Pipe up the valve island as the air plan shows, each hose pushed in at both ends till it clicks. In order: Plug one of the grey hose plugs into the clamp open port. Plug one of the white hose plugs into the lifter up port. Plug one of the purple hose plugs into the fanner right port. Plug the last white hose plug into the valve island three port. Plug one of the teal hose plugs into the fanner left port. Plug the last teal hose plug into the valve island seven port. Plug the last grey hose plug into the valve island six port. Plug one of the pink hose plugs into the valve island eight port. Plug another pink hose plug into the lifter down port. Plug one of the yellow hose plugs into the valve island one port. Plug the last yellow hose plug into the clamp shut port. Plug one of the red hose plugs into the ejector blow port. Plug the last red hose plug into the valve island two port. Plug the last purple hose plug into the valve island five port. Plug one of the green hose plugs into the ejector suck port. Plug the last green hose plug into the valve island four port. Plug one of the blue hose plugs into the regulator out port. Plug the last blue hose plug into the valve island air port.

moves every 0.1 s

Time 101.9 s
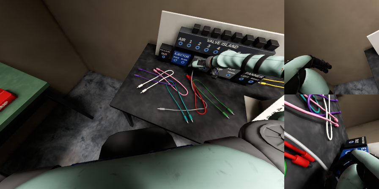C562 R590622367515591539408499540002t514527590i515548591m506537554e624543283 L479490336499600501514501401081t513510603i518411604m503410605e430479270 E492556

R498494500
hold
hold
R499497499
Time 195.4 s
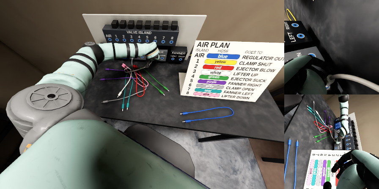C561 R601561270523594526428498569013t514522590i514558591m505536562e594488181 L512623394458571557409469471000t515466591i519459592m505468558e444565338 E530556

Lm500497501
L499499501m500496501
hold
Lm501497503
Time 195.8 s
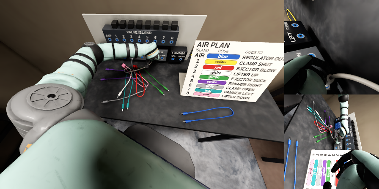C561 R601561270523594526428498569013t514522590i514558591m505536562e594488180 L512623393458570557409469471000t515466591i519458592m505466557e444565338 E530556

Lm501499505
hold
hold
L500498502t500495497i499503498m500500501
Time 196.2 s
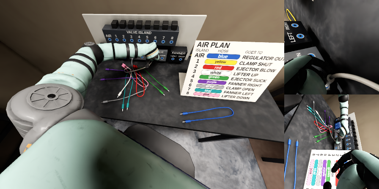C561 R601561270523594526428498569013t514522590i514558591m505536562e594488180 L512623393458571557409469471000t515466591i519458592m506466558e444565338 E530556

L500497501t500499500i500501500m500499500
Lt500501500i500499500
L500497500499499499500t500502499
L500496500497502498500t500502499i500498500
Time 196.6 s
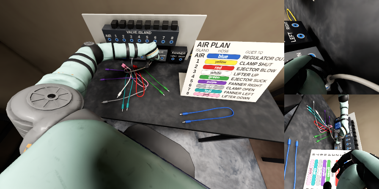C561 R601561269522594526428498569013t514522590i514558591m505536562e594488179 L512623393458572556409470471000t515468591i519457593m506465557e443565337 E530556

L500496500495506498500t500502499i501497500
L501496499493509497500t500508499i500489499m500500502
L501496498491511496500t499513499i497483498m499500503
L501497497490512495500t499514500i494484496m499498505
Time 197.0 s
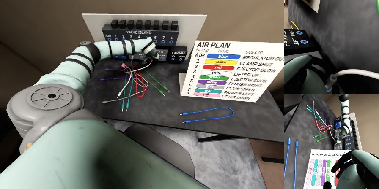C561 R601561269522594526428498569013t514522590i514558591m505536562e594488179 L513622392470580553405472489011t514478590i518444592m505465559e440564337 E530556

L501498497489513495500t499506500i496493499
L501497498491512495500t500499500i498500500
L500497499492510496500i499503501
L500498499494507497500
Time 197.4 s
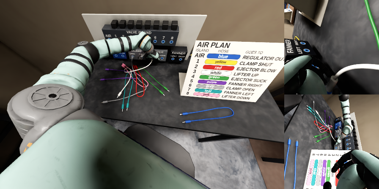C561 R601561269523594526428498569013t514522590i514558591m505536562e594488179 L514622391484588545403478509015t514480590i514441591m505463563e439564337 E530556

L501498499496505498500i500502500
L500498499497503499500t500499500i500501500
L499498499499501499500
hold
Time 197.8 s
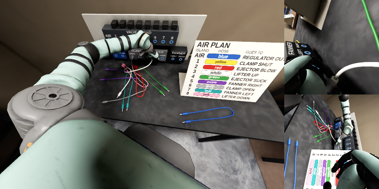C561 R601561269522594526428498569013t514522590i514558591m505536562e594488179 L514622391487590543403480513014t514479590i514442591m505463563e439564337 E530556

hold
L499499498t500498500i500503500
L499499497501501500500t501496500i501505500
hold
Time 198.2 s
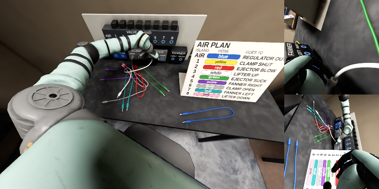C561 R601561269523594526428498569013t514522590i514558591m505536562e594488179 L514622391488589544403480514010t514476590i515445591m505463563e439564337 E530556

Lt500497500i500505500
Lt500498500i500505500
Lt499503500i500505500
Li501505500
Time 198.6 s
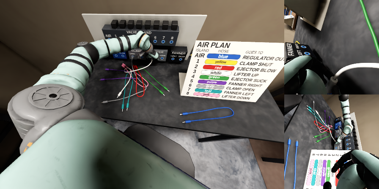C561 R601561269523594526428498569013t514522590i514558591m505536562e594488179 L514622391488589544403480514007t514476591i515450592m505463563e439564337 E530556

Lt500503500i501505500
Lt500497499i500502499m500500499
Lt501492497i501505496m500500497
L499498500t501488496i501509494
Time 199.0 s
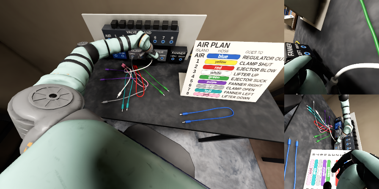C561 R601561269522594526428498569013t514522590i514558591m505536562e594488179 L514622391488589544403480514004t514475590i515453591m505463561e438564337 E530556

L500498501t501490496i502509494m500500497
L500498501t501489496i502510495m500500497
L500498501
L500498502m500500497
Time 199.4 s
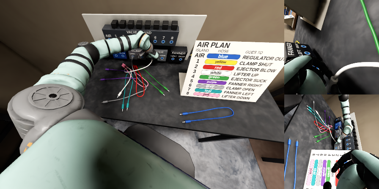C561 R601561269523594526428498569013t514522590i514558591m505536562e594488179 L514622392488589544403480514003t515473590i517453591m505463557e439564337 E530556

L501498503i501511494
L501498503
L500499504m500500498
L500499505
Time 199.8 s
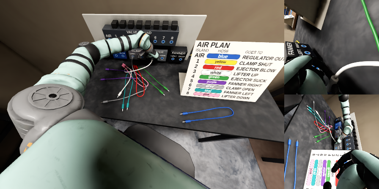C561 R601561269523594526428498569013t514522590i514558591m505536562e594488180 L514622392488589544403480514003t516473590i517453591m505463555e440565338 E530556

hold
L500499505i501510494m500499498
L500499506
L500498505500500500500
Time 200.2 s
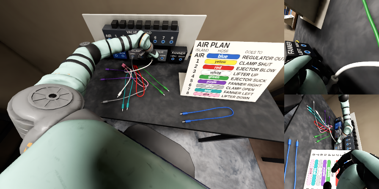C561 R601562270522594526428498569013t514522590i514558591m505536562e594488180 L514622393488589544403480514003t516474590i516453591m505462553e441565338 E530556

hold
hold
hold
L500498501
